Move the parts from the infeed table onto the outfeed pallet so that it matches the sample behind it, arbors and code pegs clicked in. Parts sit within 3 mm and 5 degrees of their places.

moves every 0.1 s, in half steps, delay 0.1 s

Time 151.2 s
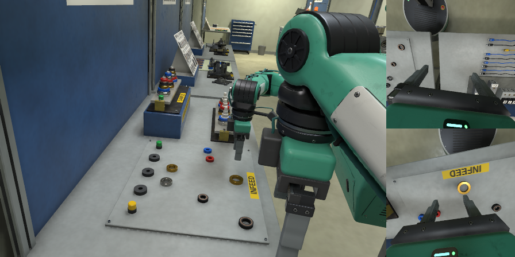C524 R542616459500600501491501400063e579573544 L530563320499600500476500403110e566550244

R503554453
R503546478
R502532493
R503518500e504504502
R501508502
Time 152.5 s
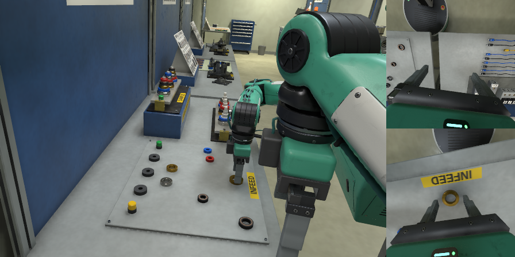C524 R541629450500600500491500400063e571582537 L530563320499600500476500403110e566550244

hold
R503510500
R503520500
R504518502
R502512503
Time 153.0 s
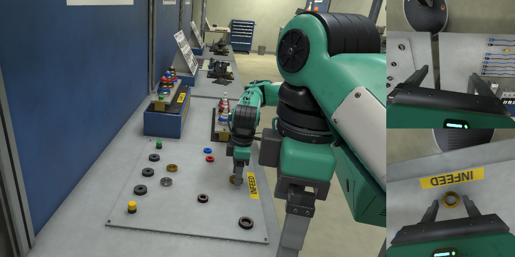C524 R542631450500600500491500400063e571583537 L530563320499600500476500403110e566550244

hold
hold
R503498500498500501460
R503498500498500501460
R503500500500500500460
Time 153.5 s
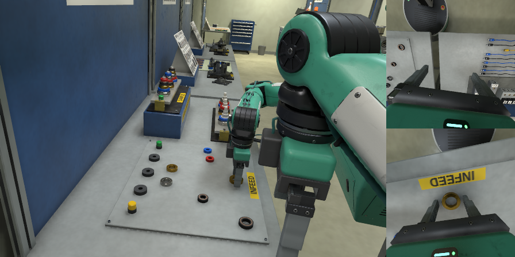C524 R542633450500600500491500400061e572584537 L530563320499600500476500403110e566550244

R501500502500500500490
R501500502500500500490
R503500500500500500490
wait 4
R503486500
R502466503
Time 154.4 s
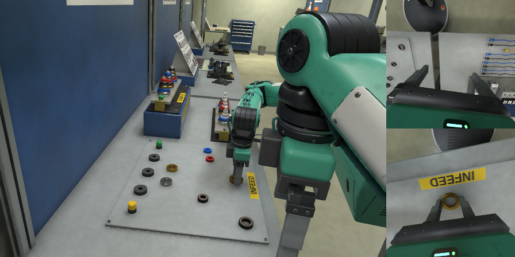C524 R542633450500600500491500400045e572584537 L530563320499600500476500403110e566550244

R500438513
R500418527
R502420553
R503434580
R501450599
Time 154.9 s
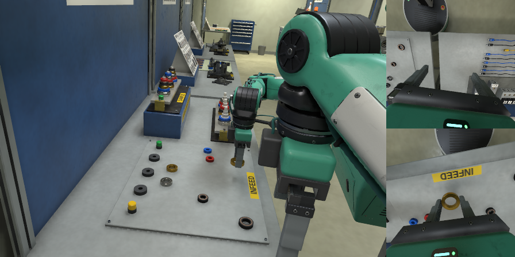C524 R541616456500600500491500400045e575575542 L530564319499600500476500403110e566550244

R500464604
R500470607e591466542
R500470607
R502468606
R502468606503500500500
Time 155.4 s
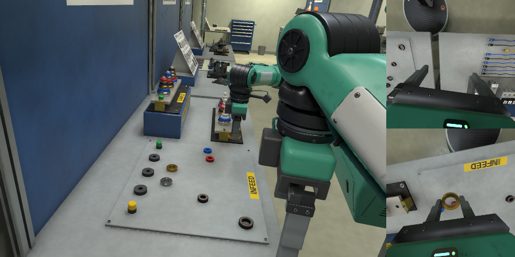C524 R541607481500600499491499400045e600566555 L530563320499600500476500403110e566551244

R500470607
R500472607
R502474606
R502474606
R500480607e545484504
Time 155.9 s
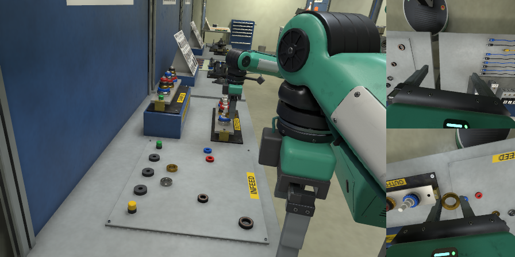C524 R541598514500600499491499400045e620562559 L530563320499600500476500403110e566551244

R500484607
R502490606
R501500602
R500512577502500499500
R500520550
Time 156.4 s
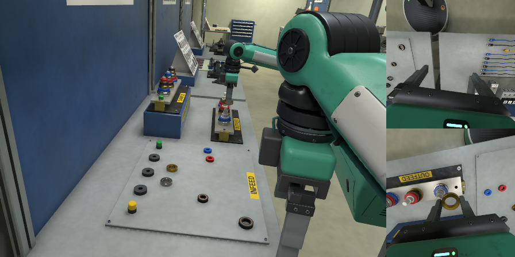C524 R541595543500600499491499400045e631559559 L530563320499600500476500403110e566550244

R501522524
R502518509
hold
hold
R500498497
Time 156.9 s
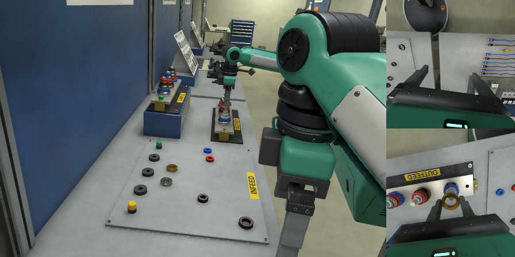C524 R541600550500600500491500400045e632560559 L530563320499600500476500403110e566550244

hold
hold
hold
R502498496
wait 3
R503508498
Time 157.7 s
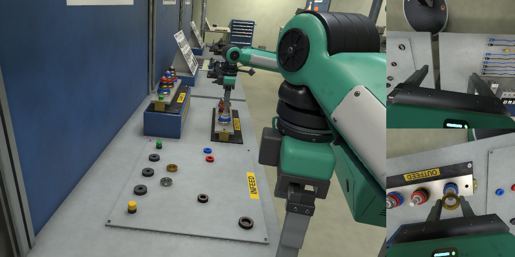C524 R541600550500600500491500400045e632560559 L530563320499600500476500403110e566550244

R503522498
R503536498
R503544498
R502538499
R502526499
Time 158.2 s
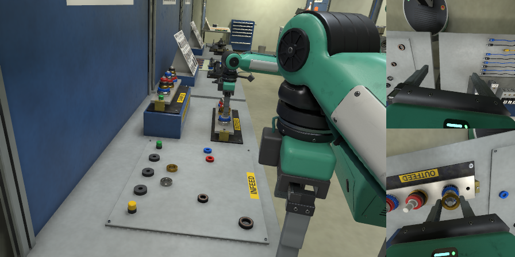C524 R541608549500600500491500400045e633561559 L530563320499600500476500403110e566550244

R502520499
R502518499
R502508499
hold
hold
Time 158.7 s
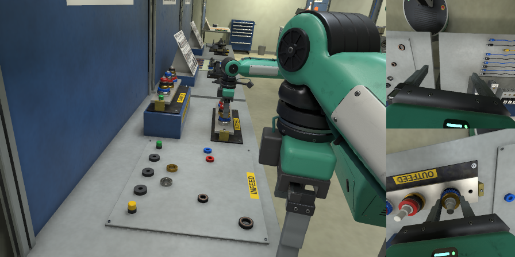C524 R541613550500600500491500400045e634562559 L530563320499600500476500403110e566550244

R502500499500500500514
R502500499500500500513
hold
hold
R502496499
R502484499
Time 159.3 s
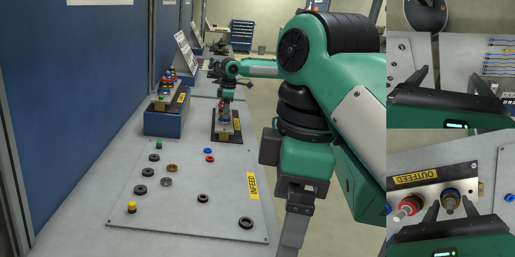C524 R541614550500600500491500400058e633562559 L530563320499600500476500403110e566550244

R502466499
R502440499
R498424494
R486434475
R473456453e457492502
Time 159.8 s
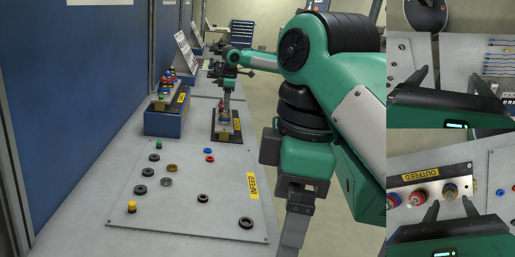C524 R541600549500600500491500400058e632561559 L530563320499600500476500403110e566550244

R457480429e439502498
R447498412500500500497e425508496
R444512405500500500500e413514490
R444514405e416514488
R447522405
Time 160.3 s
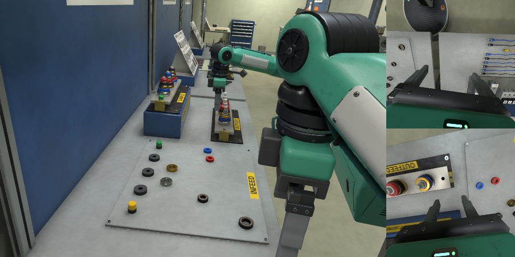C524 R527598527500600500491500400055e615562558 L530563320499600500476500403110e566550244

R448522407
R445524406
R445524406
R445524406
R446524408
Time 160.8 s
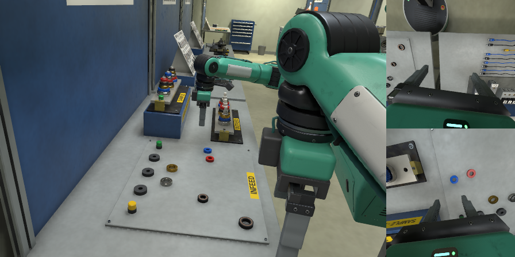C524 R513604504501600500491500400055e591567551 L530563320499600500476500403110e566550244

R446526408e417514452
R446526408e418510447
R447524409
R447530409
R451542417
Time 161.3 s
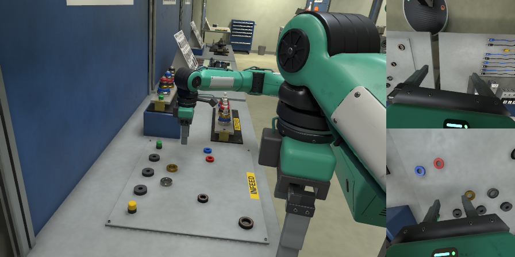C524 R498612478501600500491500400055e568571537 L530563320499600500476500403110e566550244

R460554430
R474556455
R488550477
R498536494
R502524499
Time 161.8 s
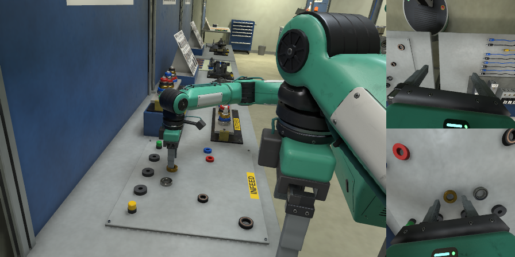C524 R488626462501600500491500400055e556578524 L530563320499600500476500403110e566550244

hold
hold
hold
R502498503
hold
R504498505
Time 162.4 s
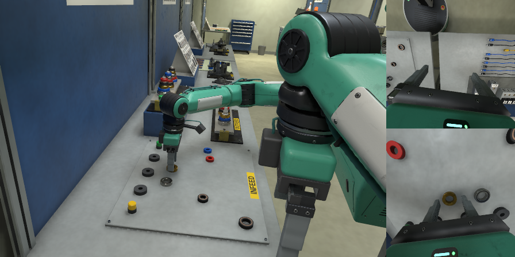C524 R487629462500600500491500400055e556580524 L530563320499600500476500403110e566550244

R502498506
hold
hold
R502510503
R502518503
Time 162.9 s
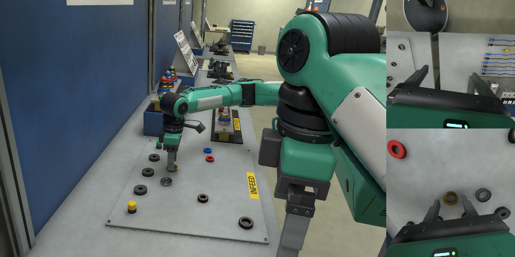C524 R487629463500600500491500400055e556580524 L530563320499600500476500403110e566550244

R502518503
R501512502
Re500498500
hold
hold
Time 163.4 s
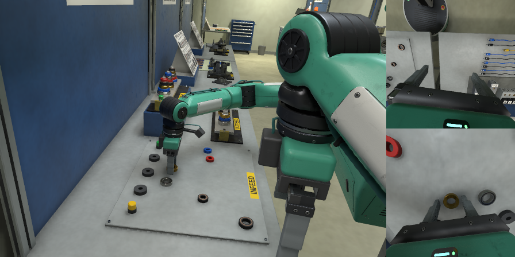C524 R487633463500600500491500400055e557581524 L530563320499600500476500403110e566550244

R501500502498500501460
R501500502498500501460
R503498500500500500460
R503498500
hold
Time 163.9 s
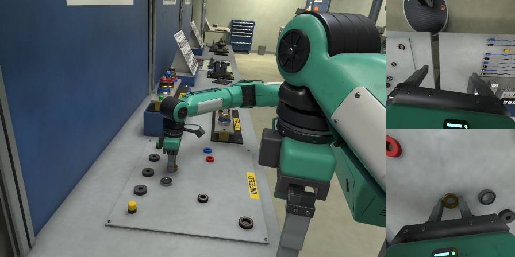C524 R487633463500600500491500400038e557581525 L530563320499600500476500403110e566550244

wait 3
R503498500
hold
hold
R503476500
R502450503
R512422516
R526406531
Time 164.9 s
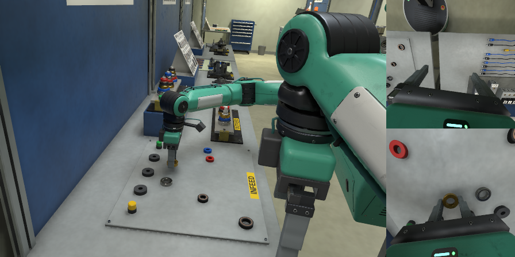C524 R488626463500600500491500400038e557579525 L530564320499600500476500403110e566550244

R539414553e531458542
R551428569e551464555
R561440579e564472559
R564448582e570478557
R562454586e571480552
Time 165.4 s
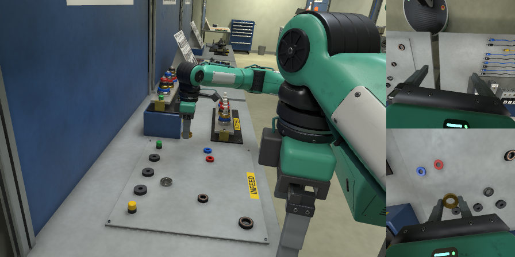C524 R498607477499600499491499400038e568569538 L530563320499600500476500403110e566550244

R560458587e577480550
R559464593e582482546
R556470598e583484541
R548478601e581488535
R543484605e579490529
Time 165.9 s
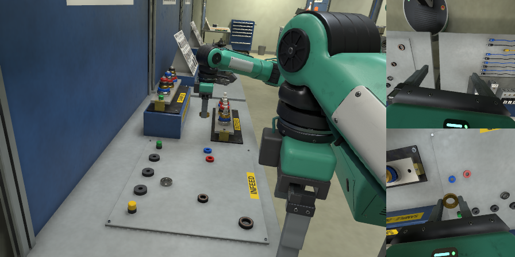C524 R516596505500600499491499400038e590564551 L530563320499600500476500403110e566550244

R539490606
R536496605
R534500607
R534498609
R534498609
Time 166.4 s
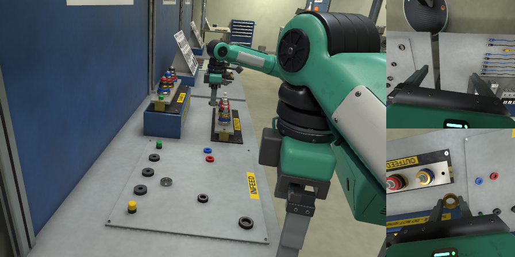C524 R525594534500600499491499400038e611562558 L530563320499600500476500403110e566550244

R533498608
R533498608
R533496608
R534496607
R534498607
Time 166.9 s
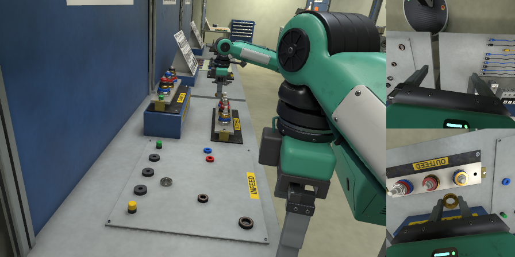C524 R534594564500600499491499400038e624560559 L530563320499600500476500403110e566550244

R534498607
R532498606
R532500606e497494502
R531502599e488494501
R526508578e488498501
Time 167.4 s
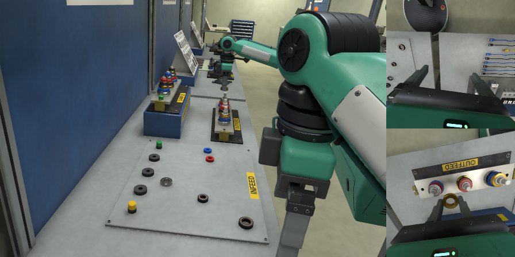C524 R542595591500600498491498400038e627559559 L530563320499600500476500403110e566550244

R518518554
R509520528
R503518510
R502510499502500499500
R500500497
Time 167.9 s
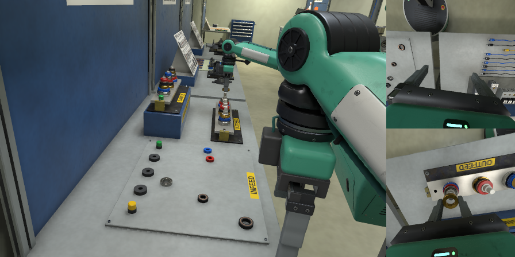C524 R546600605499600499491499400038e626560559 L530563320499600500476500403110e566550244

hold
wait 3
R502496496
R501496494
hold
hold
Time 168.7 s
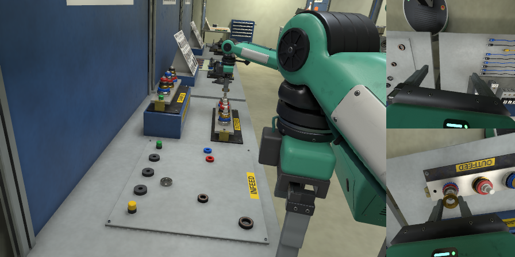C524 R546600604500600500491500400038e626560559 L530563320499600500476500403110e566550244

hold
R502502499
R502516499
R502524499
R503522498
R503518498
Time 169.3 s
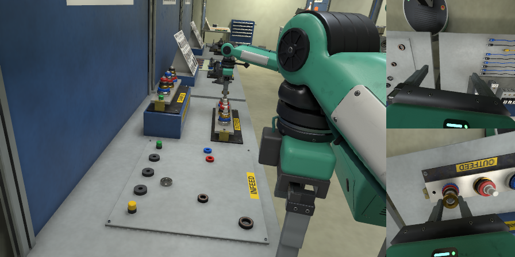C524 R546604604500600499491499400038e626561559 L530563320499600500476500403110e566550244

R500512497
R500510497
R503510498
R503512498
R502512496
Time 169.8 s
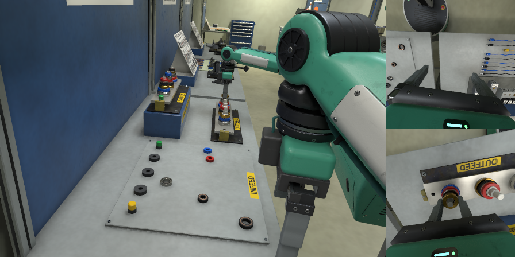C524 R546608604500600500491500400038e627561559 L530563320499600500476500403110e566550244

R502508496
hold
hold
hold
R503498498500500500515
R503498498500500500513
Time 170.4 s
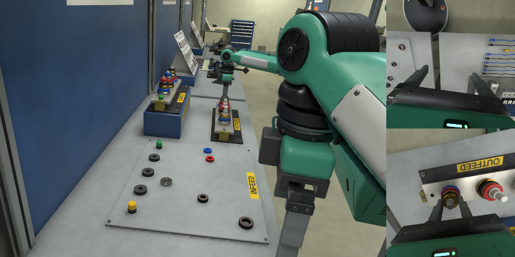C524 R546610604500600500491500400038e627562559 L530563320499600500476500403110e566550244

hold
hold
R500488497
R500466497
R498446491
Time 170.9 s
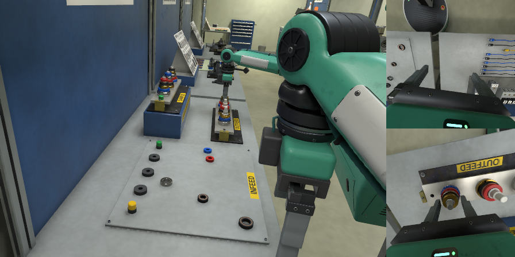C524 R546609604500600500491500400051e627562559 L530563320499600500476500403110e566550244

R494436475
R486444448
R477464420
R472484399500500500504
R470496390
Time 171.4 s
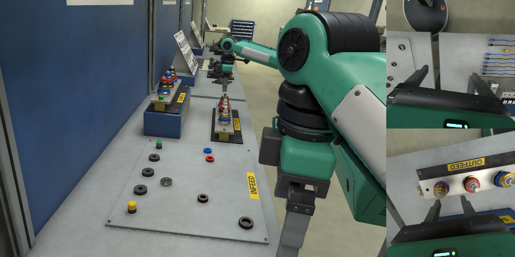C524 R543596593500600500491500400051e628560559 L530563320499600500476500403110e566550244

R470498390
R470498390e483500500
R469500388e477498500
R470498390
R470498390
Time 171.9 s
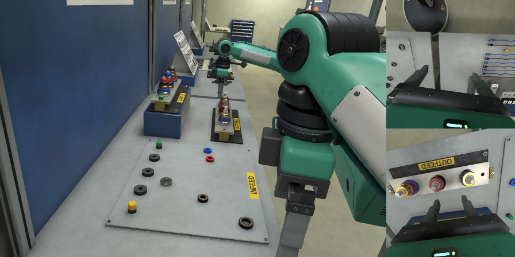C524 R534596564500600501491501400055e625560559 L530563320499600500476500403110e566550244

R470500390
R469500391
R469498391
R470498390
R472498392e435506486
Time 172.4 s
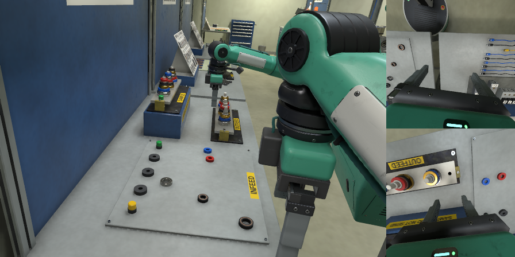C524 R525596534500600500491500400055e612563558 L530563320499600500476500403110e566550244

R470500393e426502481
R467502395
R466506393
R462512396
R459518398
